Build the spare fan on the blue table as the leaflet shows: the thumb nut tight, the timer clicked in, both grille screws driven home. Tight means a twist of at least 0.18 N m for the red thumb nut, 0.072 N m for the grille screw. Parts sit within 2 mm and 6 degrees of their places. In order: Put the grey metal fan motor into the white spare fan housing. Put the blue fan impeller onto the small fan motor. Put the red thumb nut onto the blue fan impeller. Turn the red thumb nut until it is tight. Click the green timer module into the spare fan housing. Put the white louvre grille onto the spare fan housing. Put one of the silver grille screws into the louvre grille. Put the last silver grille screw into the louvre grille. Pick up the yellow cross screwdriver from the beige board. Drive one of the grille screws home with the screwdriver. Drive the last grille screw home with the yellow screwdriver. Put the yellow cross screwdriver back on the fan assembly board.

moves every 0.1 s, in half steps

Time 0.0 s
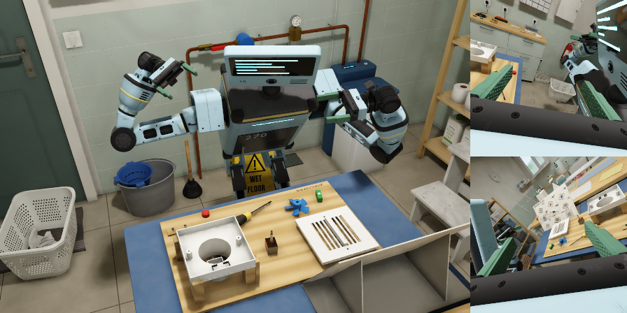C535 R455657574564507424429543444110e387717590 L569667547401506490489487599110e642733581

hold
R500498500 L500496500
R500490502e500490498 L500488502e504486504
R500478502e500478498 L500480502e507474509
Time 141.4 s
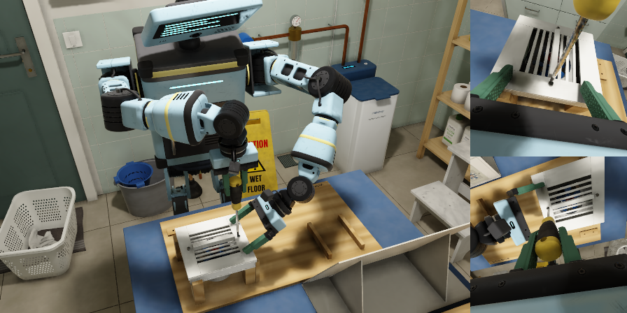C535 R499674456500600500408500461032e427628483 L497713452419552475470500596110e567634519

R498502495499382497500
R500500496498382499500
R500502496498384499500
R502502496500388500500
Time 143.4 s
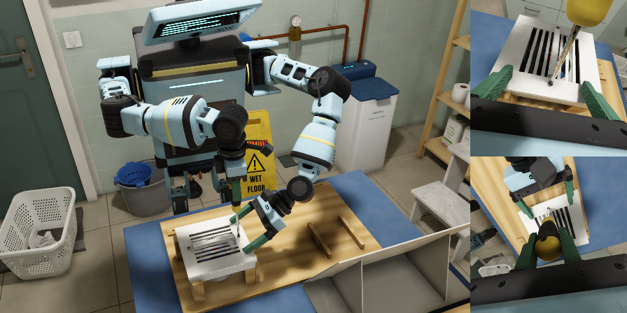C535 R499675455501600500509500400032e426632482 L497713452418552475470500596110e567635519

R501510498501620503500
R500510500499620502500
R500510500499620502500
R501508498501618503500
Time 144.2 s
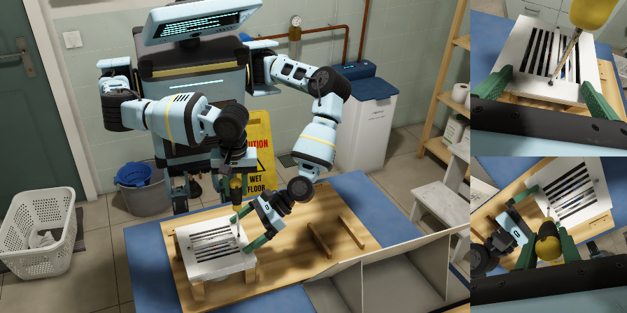C535 R499676456501600500400501509032e426628483 L497713452418552475470500596110e567635519

R503508499501620503500
R504508497501620503500
R502508496502620501500
R502508496502618501500
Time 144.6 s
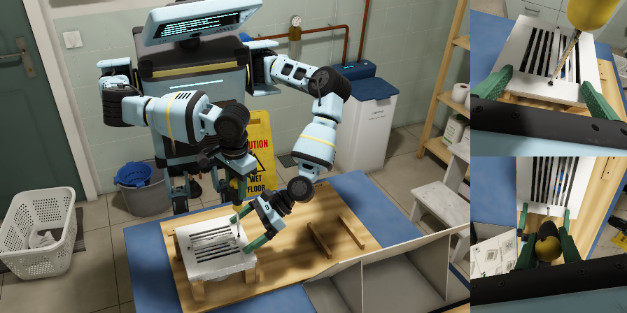C535 R500676456501600499443501582032e427626484 L497713452418552475470500596110e567635519

R502508496502618501500
R504508497502614501500
R504508497502580501500
R503508499502534501500
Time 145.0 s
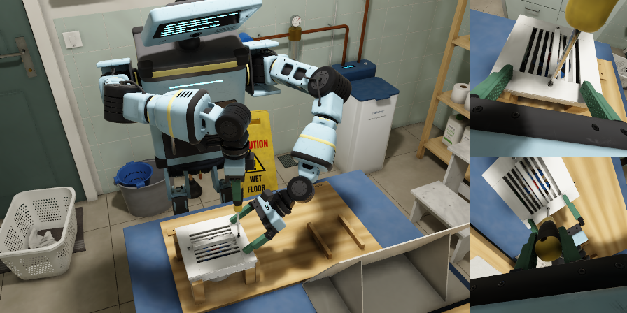C535 R500676456500600499506501600032e428624485 L497713452419552475470500596110e567635519

hold
hold
R501498498
R500492500503494499500
R500490500500452500500
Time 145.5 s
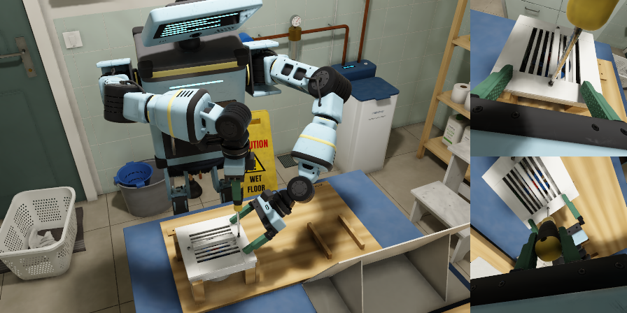C535 R500675456500600500505500600032e428623485 L497713452418552475471500596110e567635519

R498496499500408500500
R496502500500388500500
R496502498498384499500
R498502499498382499500
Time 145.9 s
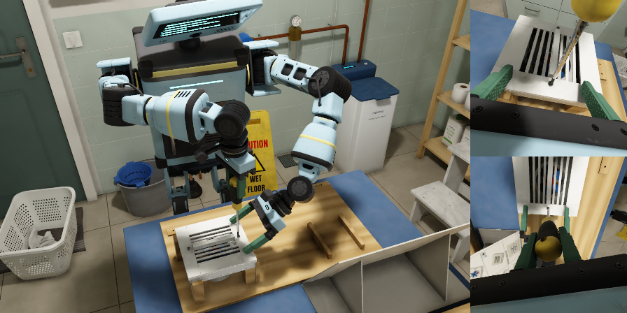C535 R500674456500600499433501575032e427625484 L497713452419552475470500596110e567634519

R498502499500382500500
R499502497500382500500
R497500496498384499500
R496502498498382499500
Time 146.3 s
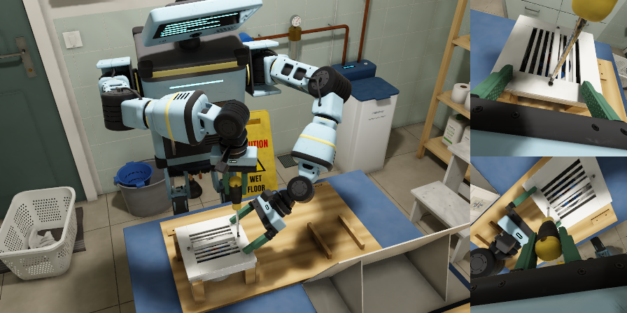C535 R499674456500600500400500507032e426628483 L497713452419552475470500596110e567634519

R497502496500382500500
R500502496500382500500
R500502496499382497500
R500502496499386497500
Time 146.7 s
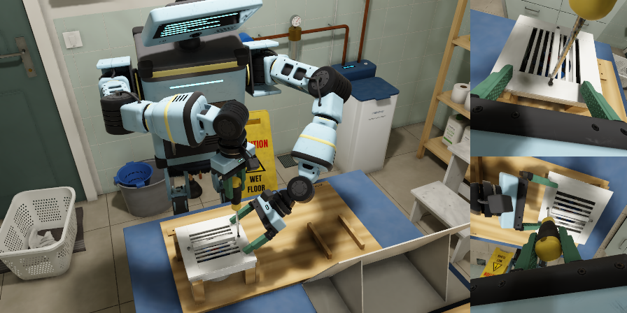C535 R499674456500600500432500426032e426630482 L497713452419552475470500596110e567634519

R500502496500390500500
R502508496500418500500
R503514499500454500500
R500514500500518500500
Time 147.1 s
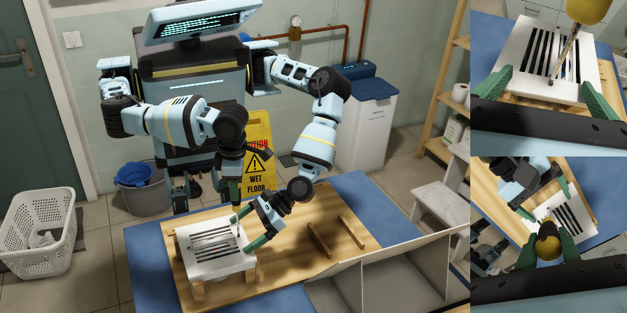C535 R499675455500600500497500400032e427632482 L497713452419552475470500596110e567634519

R500512500500578500500
R501510498500606500500
R501510498501614503500e501488503
R501508498501614503500
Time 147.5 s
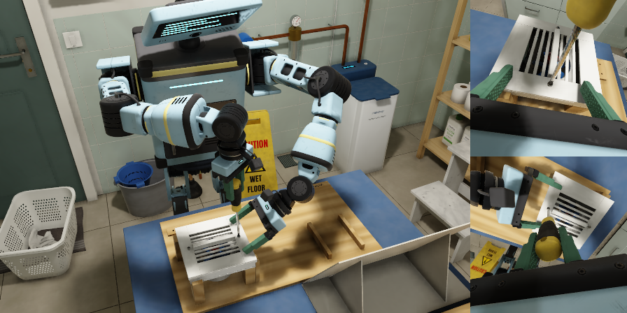C535 R499676456501600500434501425032e426630482 L497713452419552475470500596110e567635519

R503508499501616503500
R503508499501616503500
R503508499501610503500
R501508498499572502500
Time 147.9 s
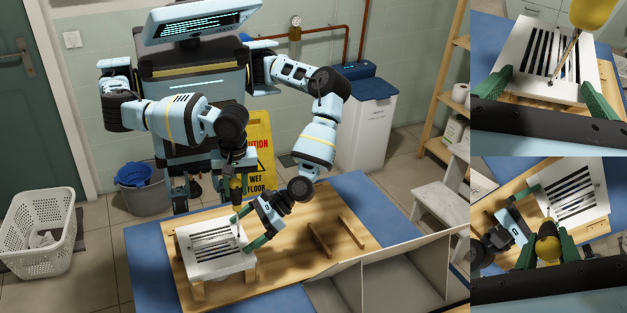C535 R499676456501600500400501499032e426628483 L497713452418552475470500596110e567635519

R499508497500528500500
hold
hold
R501508498501548503500
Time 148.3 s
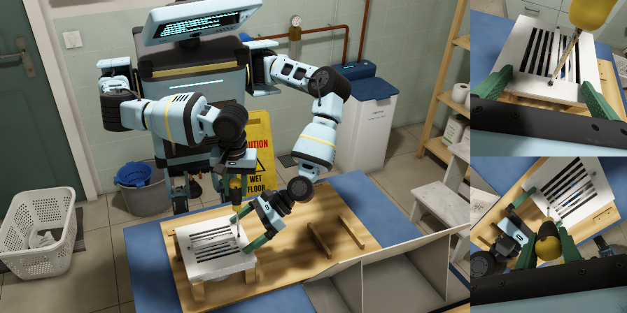C535 R499676456501600500401501510032e426628483 L497713452418552475470500596110e567635519

R503508499501586503500
R501508498501566503500
hold
hold
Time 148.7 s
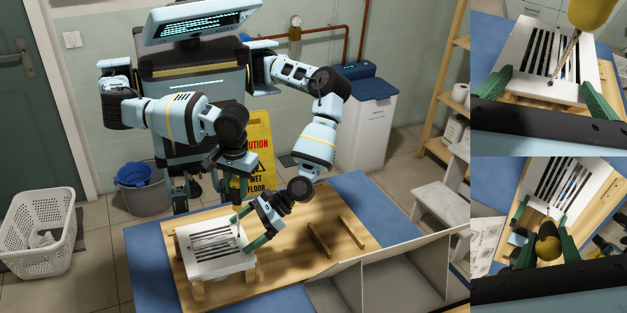C535 R500676456501600499413501549032e426627483 L497713452418552475470500596110e567635519

R499508497
hold
R499506497502500501500
R499502497500494500500
R499494497499494502500
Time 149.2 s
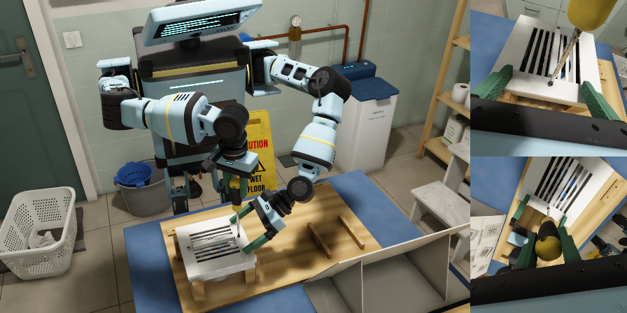C535 R499676456501600500411501546032e426627483 L497713452418552475471500596110e567635519

R501482498499490502500
R501476498500468500500
R500478500500444500500
R496480498500432500500
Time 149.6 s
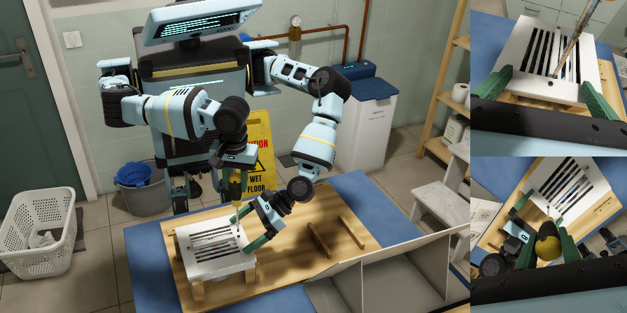C535 R499671456500600500402500518032e427626484 L497713452419552475470500596110e567634519

R495482496500426500500
R488490492500418500500
R480496491498410499500
R474500490498404499500
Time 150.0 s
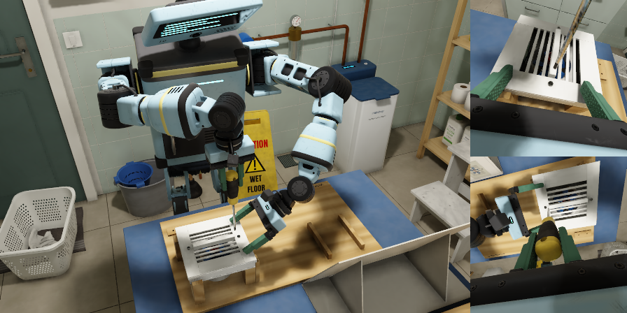C535 R496668455500600499410500456032e425626483 L497713452419552475470500596110e567634519

R470502488500400500500
R471502486500400500500
R471502487500400500500
R470504488500400500500
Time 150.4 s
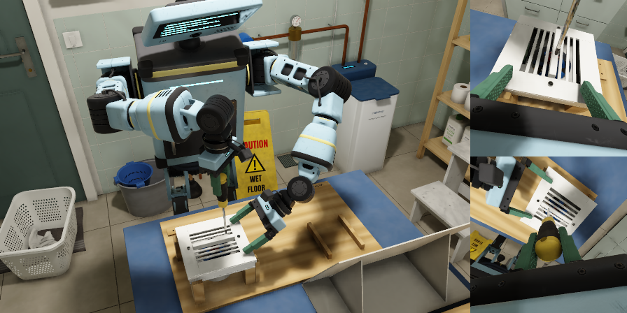C535 R490669453500600499465499406032e419628481 L497713452419552475470500596110e567634519

R470502488500400500500
R471502487500400500500
R471502487501400498500
R472504489501400498500
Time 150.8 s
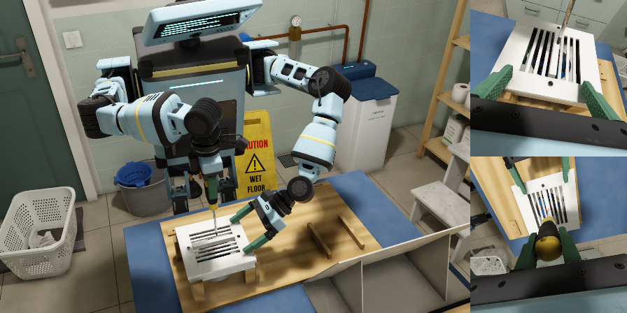C535 R484669450500600500530500405032e413630480 L497713452419552475470500596110e567634519

R470502488500400500500
R470502488498398499500
R471502487498400499500
R470502488500400500500
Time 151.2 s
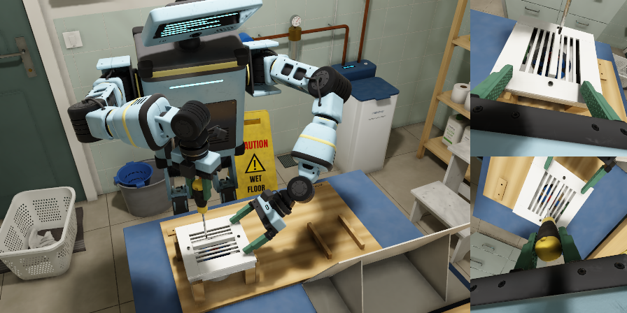C535 R477669448501600499588499452032e407632478 L497713452419552475470500596110e567635519

R470502488500400500500
R471502487500398500500
R471502487500398500500
R472502489500400500500e476500500
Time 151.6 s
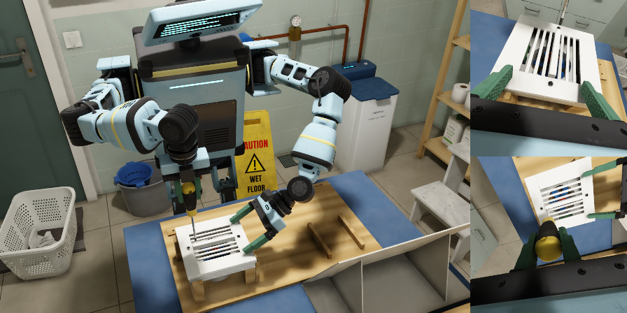C535 R470669445500600500594500535032e402634478 L497713452418552475470500596110e567635519

R472504489498406499500e476500500
R478512490500428500500
R487520494500452500500
R495518496500476500500
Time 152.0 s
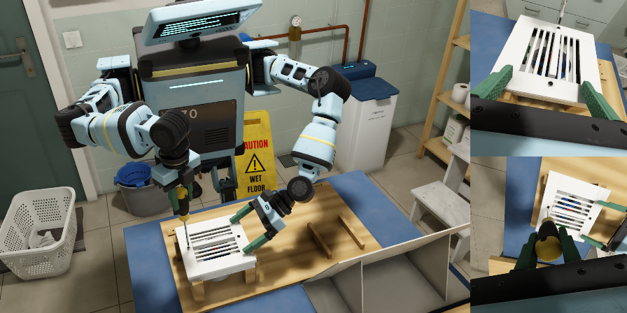C535 R466672444500600500567500575032e398635478 L497713452418552475470500596110e567635519

R499506497
hold
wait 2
R500506500
R502512501
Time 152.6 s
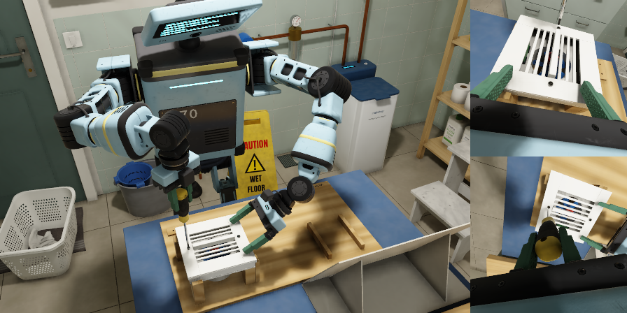C535 R466673444500600500566500575032e398636478 L497713452418552475470500596110e567635519

R502514501501498503500
R502514501
R501510498500500500500
hold
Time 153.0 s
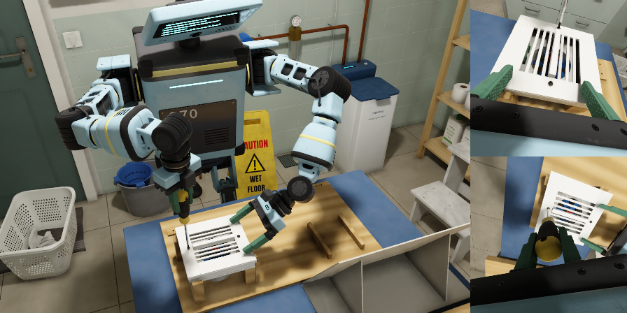C535 R466674444500600500566500575032e398636478 L497713452419552475470500596110e567635519

hold
R500508496500550500500
R498508495499598502500
R498508495499618502500
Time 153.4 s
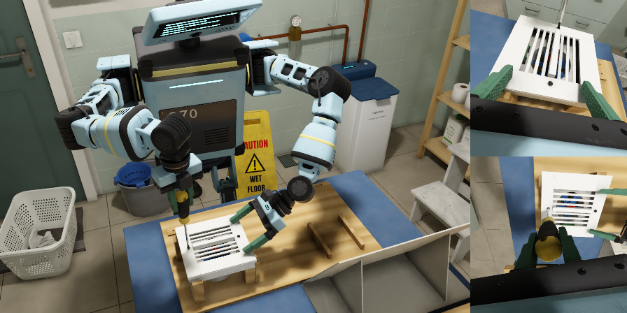C535 R466674444500600500588500548032e398636478 L497713452418552475470500596110e567635519

R495508496500618500500
R495508496500620500500
R497508496499618502500e492488503
R498506499499618502500e493470506
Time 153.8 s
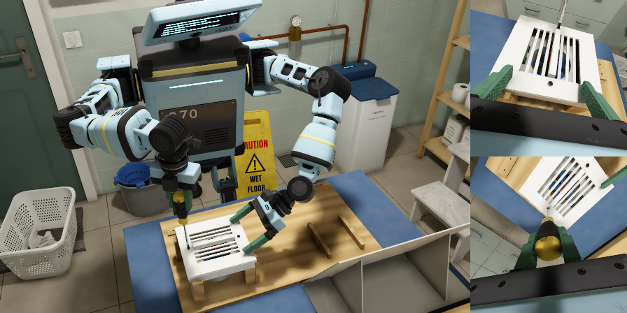C535 R465675444500600501593500462032e397635478 L497713452418552475470500596110e567635519

R498506499499618502500
R498506499499616502500
R498506499499614502500
R498506499499614502500e494488504
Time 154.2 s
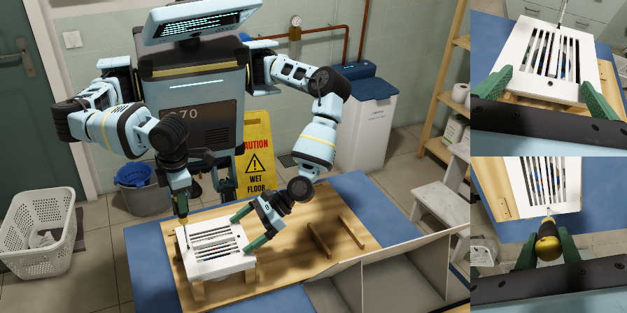C535 R465675444500600500541500409032e396631479 L497713452418552475470500596110e567635519

R498506499499614502500
R500506500499614502500
R502506501499618502500
R502506501499618502500
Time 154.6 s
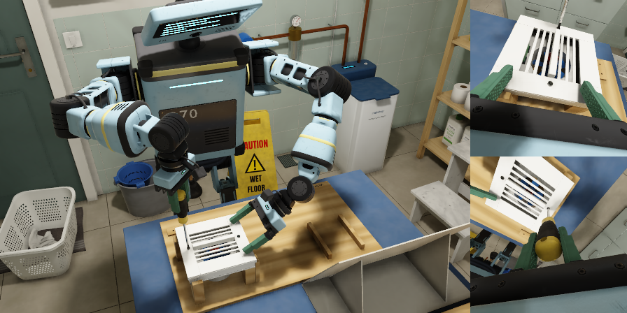C535 R465675445500600500457500410032e395629479 L497713452418552475470500596110e567635519

R503506499499618502500e500486504
R503506499500618500500
R504506500500618500500
R505506498500620500500
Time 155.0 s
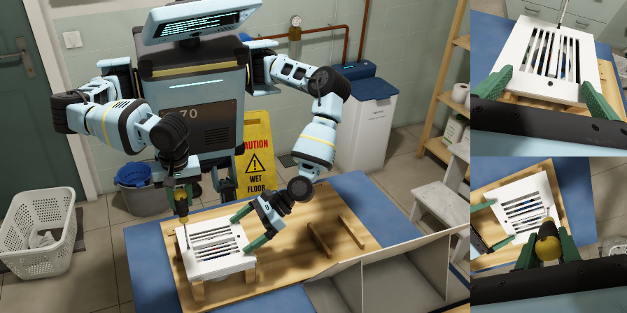C535 R465675446500600500401500487032e395626480 L497713452419552475470500596110e567635519

R506506496502618501500
R506506496502618501500e509482504
R506504496500620500500
R506504496500618500500
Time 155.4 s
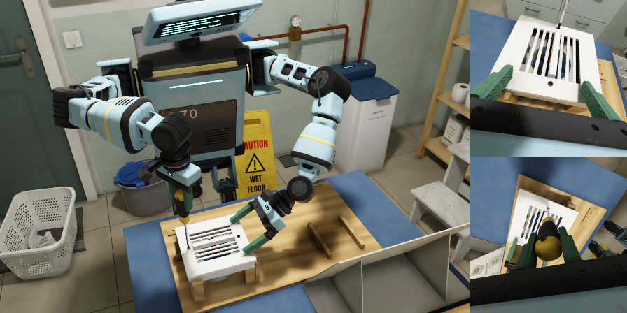C535 R466675445499600500428500569032e397623481 L497713452418552475470500596110e567635519

R504504495500616500500
R504504495500618500500
R503504493501616498500
R503498495501578498500
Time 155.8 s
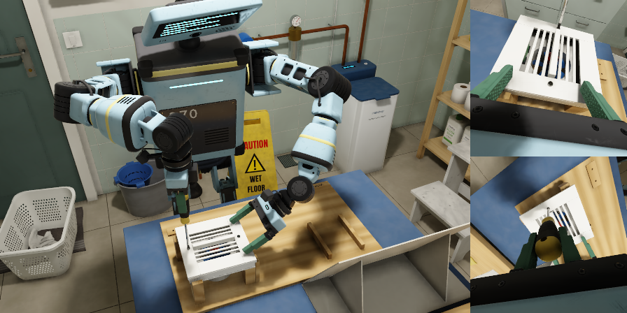C535 R466675445499600500507500600032e398620482 L497713452419552475470500596110e567635519

R504490497
R503488499498466499500
R502494501498414499500
R499500502500390500500
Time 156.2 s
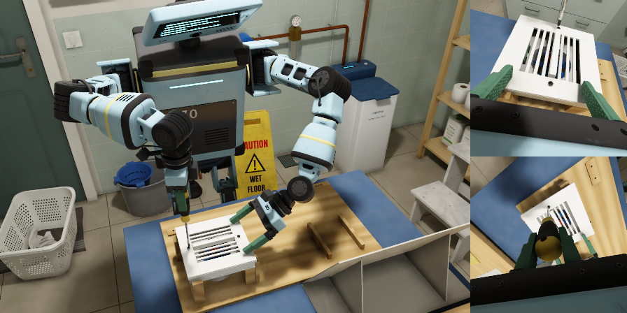C535 R467673445500600500488500599032e398620482 L497713452419552475470500596110e567634519

R497502501500384500500
R497502501500384500500e495510497
R497502501500382500500
R497500501500384500500
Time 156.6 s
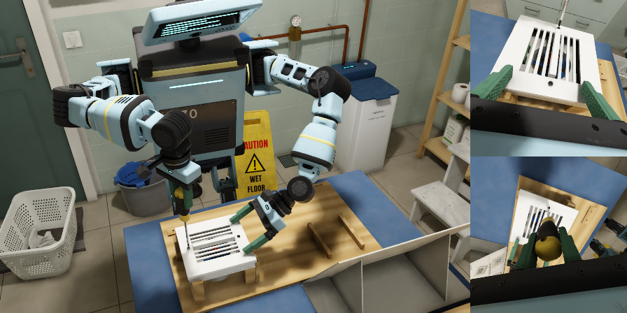C535 R466673446500600500416500554032e397623481 L497713452419552475470500596110e567634519

R496502500500384500500
R496502498501382498500
R497502496501382498500
R495502496498382499500
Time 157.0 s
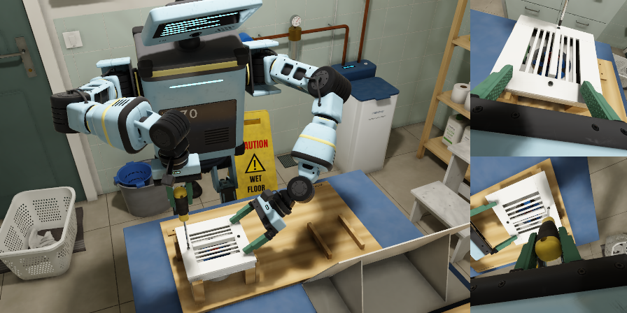C535 R465673446500600500405500469032e396626480 L497713452419552475470500596110e567634519

R497502496498382499500
R497502496500384500500
R498502495500386500500e501506498
R501500494500388500500
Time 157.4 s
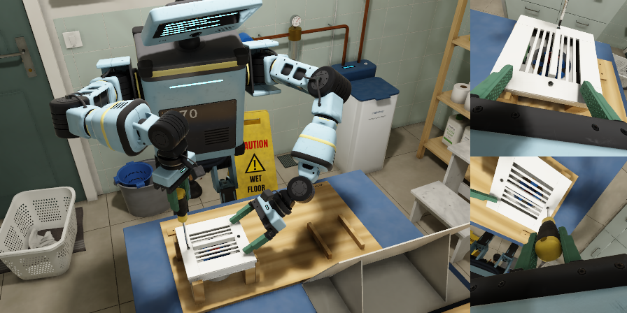C535 R465674445500600500463500407032e395629479 L497713452419552475470500596110e567634519

R500500496500388500500
R500502496501388498500
R500502496501388498500
R503502495500386500500
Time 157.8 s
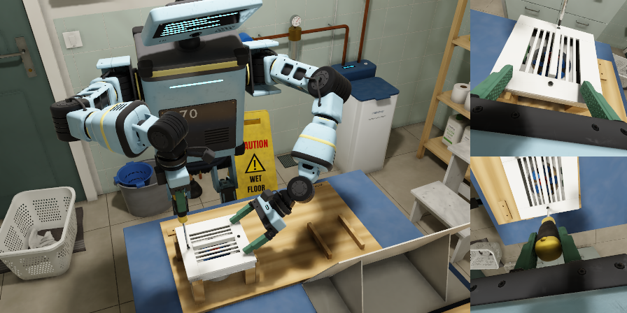C535 R465673444500600500545500411032e396631479 L497713452419552475470500596110e567634519

R504500495500384500500
R504504497500388500500
R504512497500396500500
R503514499500448500500
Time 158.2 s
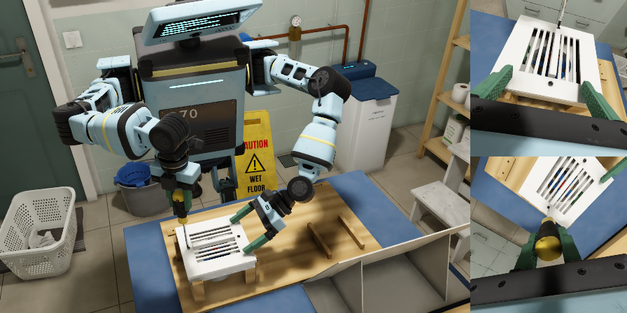C535 R465674444499600500597500474032e397633478 L497713452419552475470500596110e567634519

R500512500500536500500e496496500
R498512499500596500500
R498514499502616501500
R498512499500618500500
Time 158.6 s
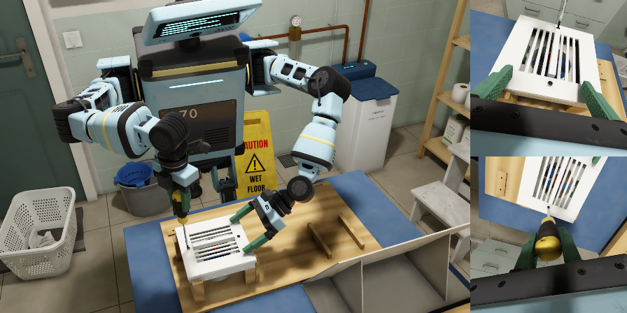C535 R465674444499600500571500430032e397632478 L497713453418552475470500596110e567635519

R500512500500618500500
R500512500500620500500
R500512500500620500500e492492503
R502512501500618500500e492490503
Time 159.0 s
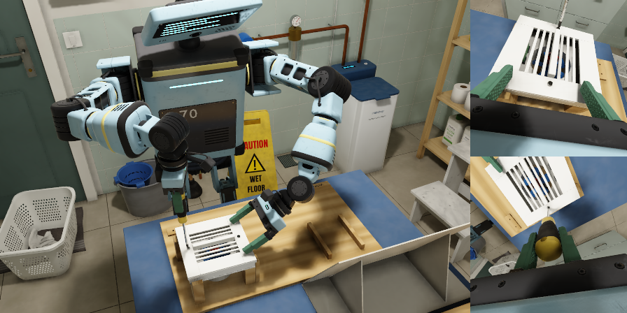C535 R464674445499600500492500400032e396630479 L497713453418552475470500596110e567635519

R503512499500618500500e495492502
R503512499498618499500e495492502
R504512500498620499500
R505512498500618500500
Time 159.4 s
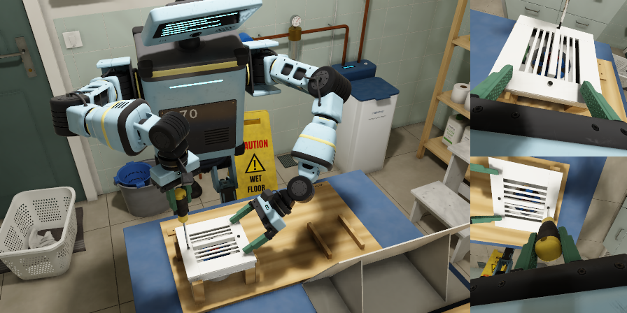C535 R465674446500600500418500442032e395628479 L497713453418552475470500596110e567635519

R506512496500620500500
R504512495499618502500
R504512495499618502500
R504512495500618500500e500486504
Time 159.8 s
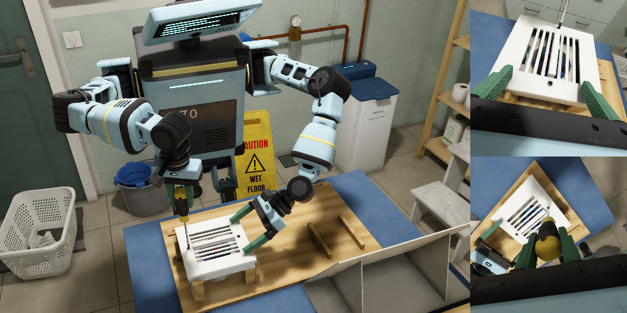C535 R466674446500600500403499526032e397626480 L497713453418552475470500596110e567635519

R504512495500618500500
R504512495499620502500
R503512495499618502500
R502512492500620500500
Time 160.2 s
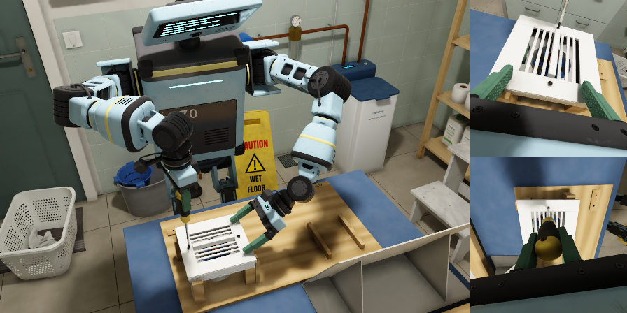C535 R466674445499600500448500586032e398622481 L497713452418552475470500596110e567635519

R502512492500620500500
R501512494500592500500
R502512496500546500500
hold
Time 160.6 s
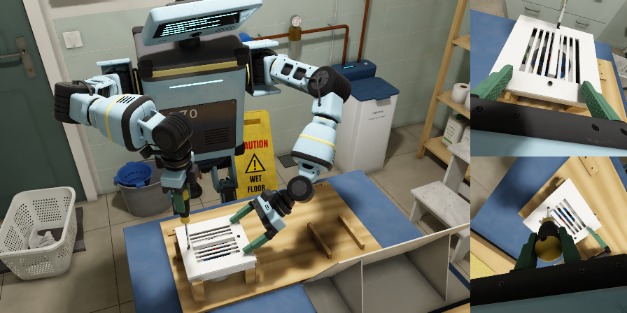C535 R466675445499600500518500598032e398620482 L497713452418552475470500596110e567635519

hold
R500512496501502498500
R499506497
R497496496
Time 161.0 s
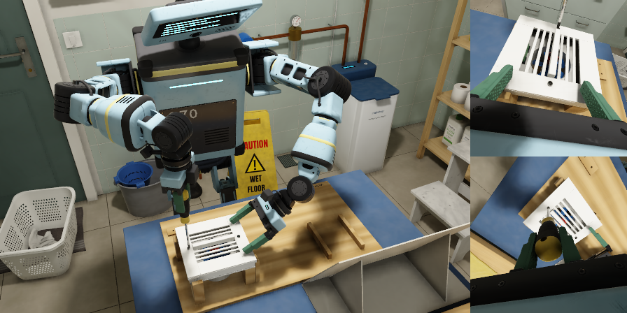C535 R466675445499600500520500598032e398620482 L497713452418552475470500596110e567635519

R498492499500474500500
R497492501500428500500
R498500504500394500500e494506499
R498502504500384500500
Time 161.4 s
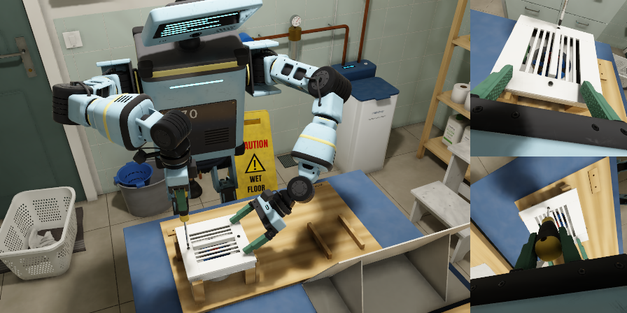C535 R466673445500600500473500596032e397621481 L497713452419552475470500596110e567634519

R497502501500384500500
R496502500500384500500
R497502501501382498500
R496502500500382500500
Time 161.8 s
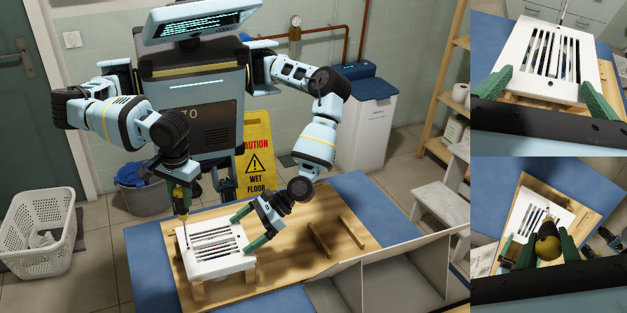C535 R465673446500600500409500541032e396624480 L497713452419552475470500596110e567634519

R496504500500382500500
R496502498498382499500
R495502497501382498500
R495502496501384498500
